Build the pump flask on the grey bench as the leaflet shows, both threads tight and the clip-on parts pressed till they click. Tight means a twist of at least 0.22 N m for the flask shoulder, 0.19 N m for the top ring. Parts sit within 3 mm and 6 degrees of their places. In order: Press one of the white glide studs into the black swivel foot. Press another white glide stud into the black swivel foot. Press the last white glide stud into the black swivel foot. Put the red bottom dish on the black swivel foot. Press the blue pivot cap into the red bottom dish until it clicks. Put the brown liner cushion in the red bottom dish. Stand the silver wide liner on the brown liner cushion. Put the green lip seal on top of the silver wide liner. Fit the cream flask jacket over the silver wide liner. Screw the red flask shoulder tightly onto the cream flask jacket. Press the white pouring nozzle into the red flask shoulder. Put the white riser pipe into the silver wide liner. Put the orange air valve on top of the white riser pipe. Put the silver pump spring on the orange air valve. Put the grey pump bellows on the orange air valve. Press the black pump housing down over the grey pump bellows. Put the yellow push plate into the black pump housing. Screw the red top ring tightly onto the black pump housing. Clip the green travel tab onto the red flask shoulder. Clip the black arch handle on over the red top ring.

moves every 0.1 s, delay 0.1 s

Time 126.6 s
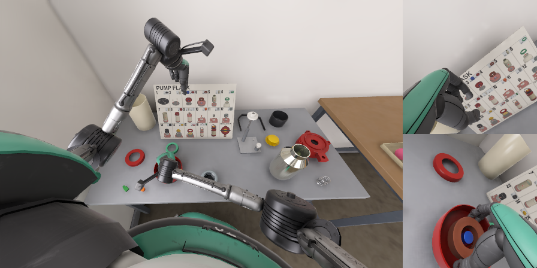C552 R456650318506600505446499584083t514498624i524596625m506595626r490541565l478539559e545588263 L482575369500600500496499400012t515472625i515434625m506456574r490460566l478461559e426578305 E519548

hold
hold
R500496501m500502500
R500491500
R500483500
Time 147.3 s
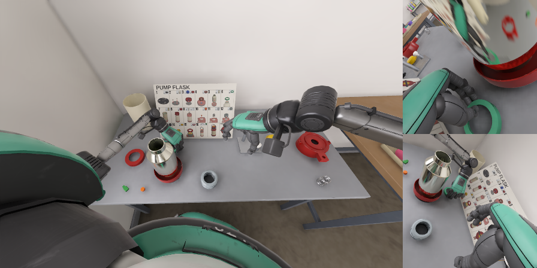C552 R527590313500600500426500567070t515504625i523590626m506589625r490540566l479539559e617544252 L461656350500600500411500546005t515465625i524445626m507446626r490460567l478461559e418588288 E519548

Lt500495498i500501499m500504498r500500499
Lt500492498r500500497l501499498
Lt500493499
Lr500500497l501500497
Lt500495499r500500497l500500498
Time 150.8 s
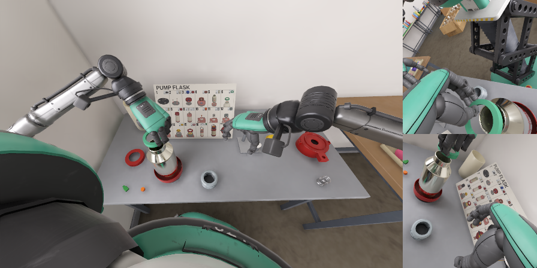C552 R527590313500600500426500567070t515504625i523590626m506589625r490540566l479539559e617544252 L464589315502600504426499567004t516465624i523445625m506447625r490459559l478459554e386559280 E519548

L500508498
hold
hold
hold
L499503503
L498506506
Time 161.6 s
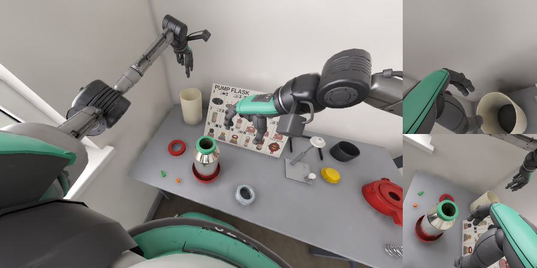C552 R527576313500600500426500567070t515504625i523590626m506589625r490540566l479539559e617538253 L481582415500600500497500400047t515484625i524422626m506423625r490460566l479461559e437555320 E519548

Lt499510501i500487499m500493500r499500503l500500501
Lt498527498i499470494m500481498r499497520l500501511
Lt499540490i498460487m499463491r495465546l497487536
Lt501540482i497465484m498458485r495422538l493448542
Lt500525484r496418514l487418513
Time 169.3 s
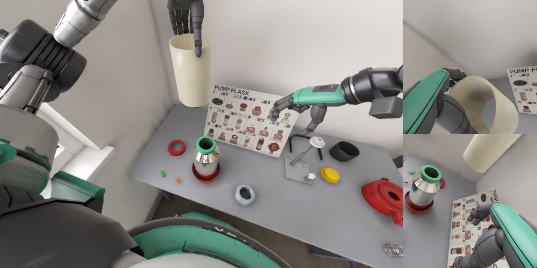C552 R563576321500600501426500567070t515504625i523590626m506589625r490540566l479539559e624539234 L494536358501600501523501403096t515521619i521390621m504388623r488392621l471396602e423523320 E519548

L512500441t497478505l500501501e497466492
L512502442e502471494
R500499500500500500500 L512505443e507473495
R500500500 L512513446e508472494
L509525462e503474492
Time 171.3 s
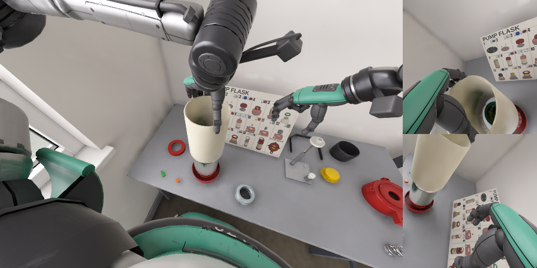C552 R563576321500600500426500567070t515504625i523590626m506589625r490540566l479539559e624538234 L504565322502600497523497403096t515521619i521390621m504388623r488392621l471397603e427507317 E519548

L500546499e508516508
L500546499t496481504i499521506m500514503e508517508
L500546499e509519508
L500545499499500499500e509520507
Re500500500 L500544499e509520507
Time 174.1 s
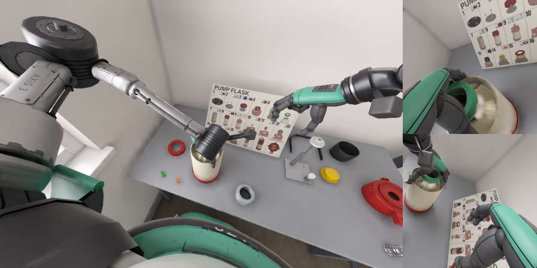C552 R563576321500600500426500567070t515504625i523590626m506589625r490540566l479539559e624538234 L504610322503600499523498403096t516521619i521390622m504389623r487393622l471397603e435527324 E519548

L500508500e503502501
L500508500e503501501
hold
Lt501470506i500518505m500510501r500505501
hold
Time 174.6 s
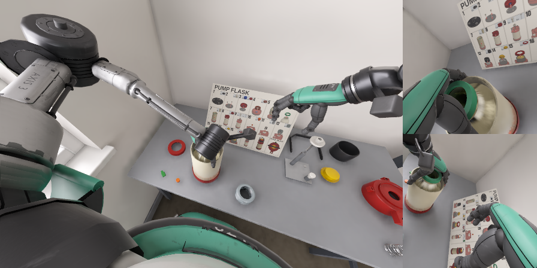C552 R563575321500600500426500567070t515504625i523590626m506589625r490540566l479539559e624538235 L504610322503600499523498403096t515521619i521390622m504389623r487393622l471397603e436526324 E519548

hold
L499504500
L499501500
L499497501
L499495501
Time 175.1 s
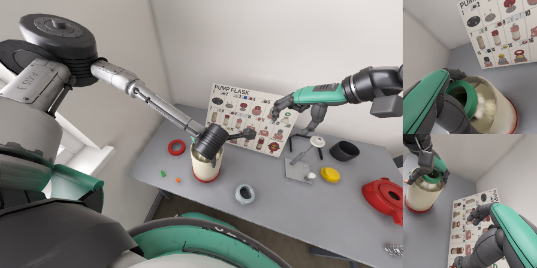C552 R563575321500600500426500567070t515504625i523590626m506589625r490540566l479539559e624538234 L504609322504600498522497403096t517520620i521388621m504387622r487392621l471397603e435526323 E519548

L500495501
Lt496473505i499521506m500512502
L500496499
hold
Lt494473504i500522506m501513502r501507502
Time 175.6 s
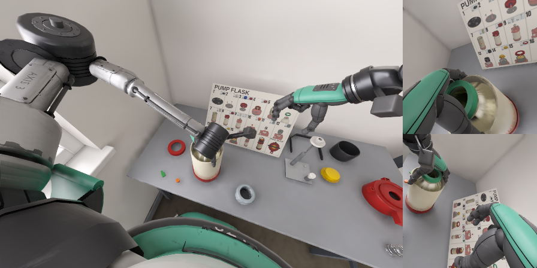C552 R563575321500600500426500567070t515504625i523590626m506589625r490540566l479539559e624538234 L503609322503600498523498403096t518519620i521387621m504387622r487391621l471397603e435526323 E519548

hold
hold
hold
hold
L500499499
L500501500
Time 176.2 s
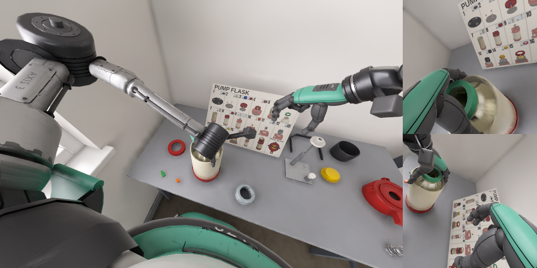C552 R563575321500600500426500567070t515504625i523590626m506589625r490540566l479539559e624538234 L503609322504600498523498403096t517519620i522387621m504387622r487391621l471397603e435526323 E519548

L500502500
L500502500t495474504i499523506r502508502
L500502499
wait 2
Lt498487503i500511504m500507501r501504501
L500500499t501500500i500500501m500501500r500501500
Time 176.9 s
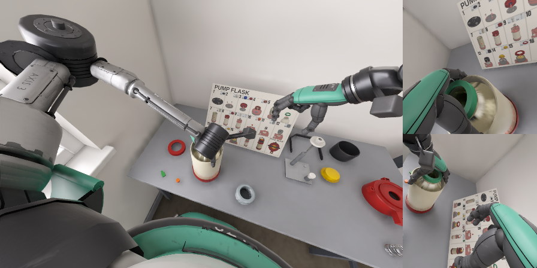C552 R563576321500600500426500567070t515504625i523590626m506589625r490540566l479539559e624538234 L504609322504600498523498403096t516519620i522387621m504386622r487390621l471397603e435526323 E519548

Lt500501500i500499500m500499500r500499500l500499499
L500499499t500502499i500501500m500499499r500499499l500498499
L499495499t499502498i500501499m500498498r500498499l500497498
L499489498t500502498i500497497m500497497r500497498l500497498
L500479499t499506495i500493494m500493494r500490493l501492494e495486498
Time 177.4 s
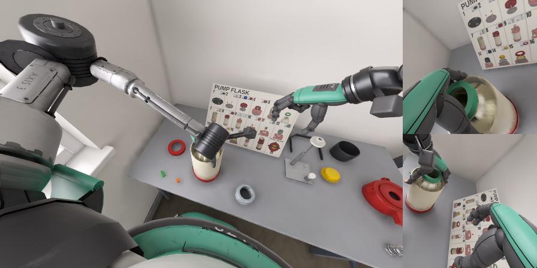C552 R563575321500600500426500567070t515504625i523590626m506589625r490540566l479539559e624538234 L504608322504600499523498403096t517522619i522385620m504384621r487389620l471394601e435526323 E519548

L500472500t499510493i499487488m500490492r500488490l499486489
L500474500i499490491m500493494r501491493l499488490
L499482500t499504496i500496496r500494495
L500491500l499496495
L500496500
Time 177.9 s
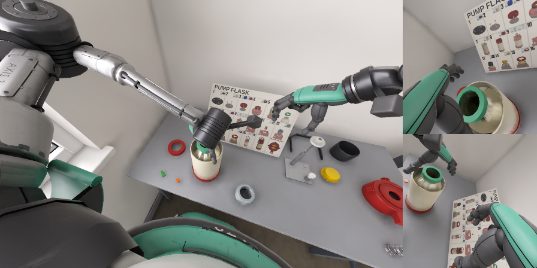C552 R563575321500600500426500567070t515504625i523590626m506589625r490540566l479539559e624538234 L503597322504600499523498403096t515533611i521374610m504374612r487375609l471381591e432520322 E519548

hold
hold
hold
Rt500499500i500502499
Rt500489499i500513497m500507499r500500506l500500501
Rt500475494i499525491m500519495r498510529l501500515
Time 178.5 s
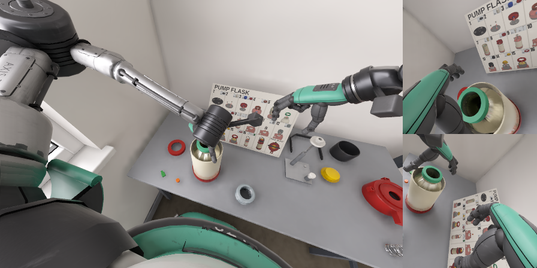C552 R563575321500600500426500567076t515501624i523594624m506591625r490539568l479539560e624538234 L504597322504600498523498403096t515533610i521374611m504374612r487374609l471381590e432520322 E519548

Rt500466486i498533485m499529490r495545547l497520540
Rt500473486i498523488m498532485r496581532l492562538
Rt499485487i499515490r498576506l489583506
Rt500495494m499511493r502540493l495559486
Rt500498496r502515493l499526481
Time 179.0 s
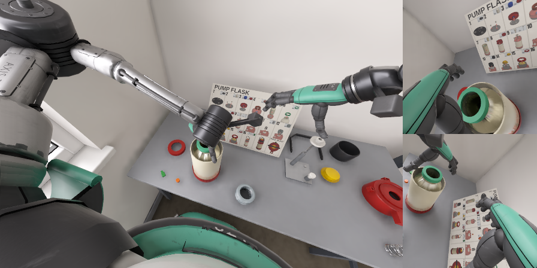C552 R563575321500600500426500567096t515464607i521629608m504629609r486624608l469617592e624538234 L504597322504600498523498403096t515533610i521374611m504374612r487374609l471381590e432520322 E519548

Rt500499499r502507496l500508491
R503501499500501500500
R509504497500504500500
R520509494500508500500
R533515491500513500500
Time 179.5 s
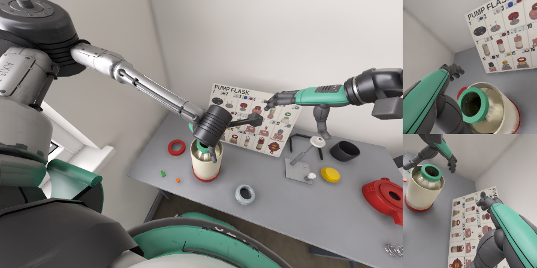C552 R565576320500600500428500570096t515464606i521630607m504630608r488631604l469625583e625538233 L504597322504600498523498403096t515533610i521374611m504374612r487374609l471381590e432520322 E519548

R543520488500517500500
R549523486500519500500
R552525486500520500500
R553525486500521500500
R553525486500521500500
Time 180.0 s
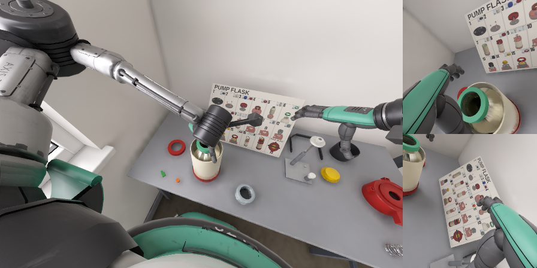C552 R590589314499600500456500590096t515464606i521630607m504630608r488631604l469625583e626537212 L504597322504600498523498403096t515533610i521374611m504374612r487374609l471381590e432520322 E519548

R553524485500521499500
R553525485500521499500
R552525485500521500500
R552525486500521500500
R552524486500521500500
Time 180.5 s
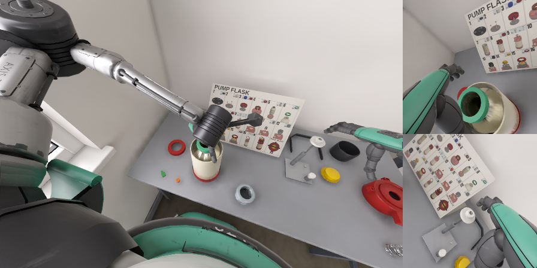C552 R617601307499600500491500600096t515464606i521630607m504630608r488631604l469625583e625534201 L504597322504600498523498403096t515533610i521374611m504374612r487374609l471380590e432520322 E519548

R553524486500521499500
R553524486500521499500
R553525485500521499500
R552525485500521500500
R552524486500521500500
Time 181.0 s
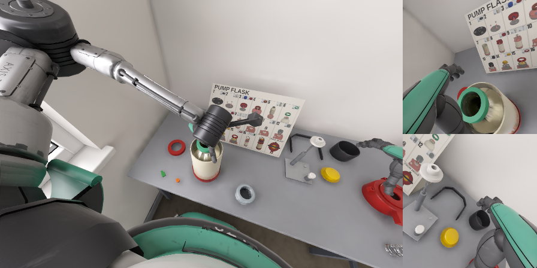C552 R643614300499600500528500596096t515464606i521630607m504630608r488631604l469625583e625534199 L504597322504600498523498403096t515533610i521374611m504374612r487374609l471380590e432520322 E519548

R552524486500521499500
R552524486500521499500
R552524486500521499500
R553523486500521500500
R553524486500521500500e502512521
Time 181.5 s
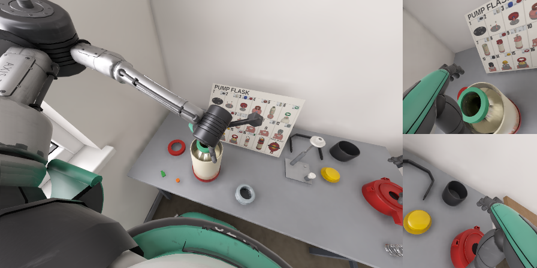C552 R669626294499600500560501580096t515464606i521630607m504630608r488631604l469625583e625539204 L504597322504600498523498403096t515533610i521374611m504374612r487374609l471380589e432520322 E519548

R550524487500520499500e502512525
R546523489500518499500e501516527
R533524492500513499500
R517521496500507499500
R505515500
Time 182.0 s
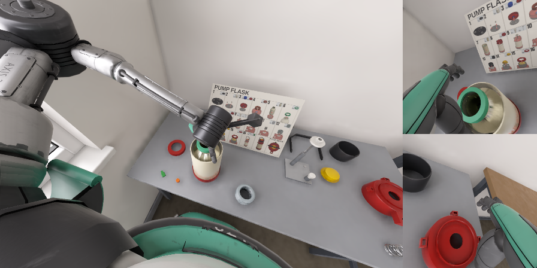C552 R688638289499600500579501562096t515464606i521630607m504630608r488631604l469625583e625546215 L504597322504600498523498403096t515533610i521374611m504374612r487374609l471380589e432520322 E519548

hold
hold
hold
hold
R498506501
R496514503
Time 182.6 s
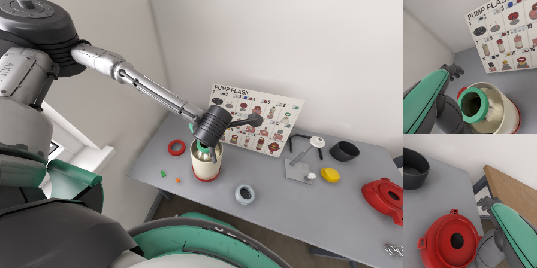C552 R689640289500600500579500562096t515464606i521630607m504630608r488631604l469625583e625548217 L504597322504600498523498403096t515533610i521374611m504374612r487374609l470380589e432520322 E519548

R495523503500499500500
R496526503
R497525501
R499519501
R500511500
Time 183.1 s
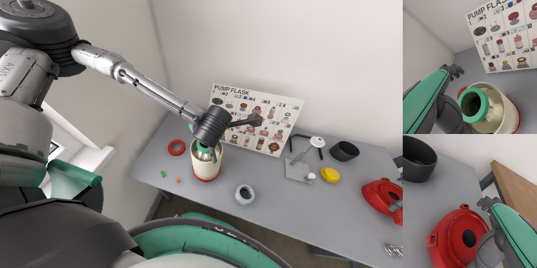C552 R687651290500600500578500562096t515464606i521630607m504630608r488631604l469625583e623554222 L504597322504600498523498403096t515533610i521374611m504374612r487374609l470380589e432520322 E519548

hold
hold
Rt500503503i500497503m500497503r500497503l501497503
Rt500505505i500495505m500495505r500495504l502496505
Ri500495504m500494504r500495504
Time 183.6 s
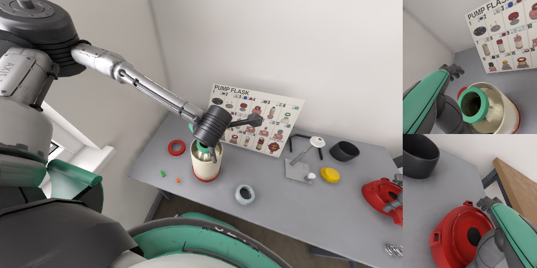C552 R687653290500600500578500562096t515466609i521627609m504628611r488628607l470623586e623555223 L504597322504600498523498403096t515533610i521374611m504374612r487374609l470380589e432520322 E519548

Rt500504504i500494505m500494505r500495504l501498503
Rt500504503i500494504m500494504r500496504l501496505
Rt500504503i500495504m500495504r500496504l501495505
Rt500504502i500495504m500495504r500495504l501495505
Rt500504502i499500500m500495504r499494504l500495505
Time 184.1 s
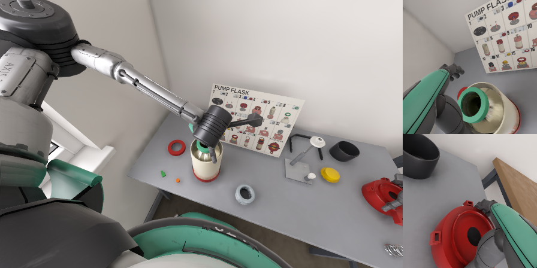C552 R687652290500600500578500562096t515470613i521621615m504620618r488621613l472615594e623555223 L504597322504600498523498403096t515533610i521374611m504374612r487374609l470380589e432520322 E519548

Rt500499499i500498501m500499500r499493504l500495504
Rt500508504i500492503m500497500r500495503
Rt500519509i500486506m500493501l500499501
Rt501528511i499483506m500491502r501496501
Rm500491502r500495502
